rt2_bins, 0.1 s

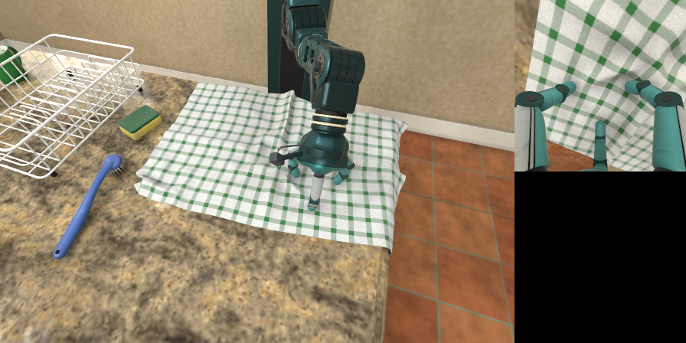R 637 234 16, -1 0 -100, -99 -10 1, 85, tips 0 -50 152, 44 25 152, -44 26 152. Camera 988 247 498, -57 -24 -79, -34 94 -4

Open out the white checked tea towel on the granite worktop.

0 136 126 128 128 128 126 110 128 128 128 128 128 128 128 128 128
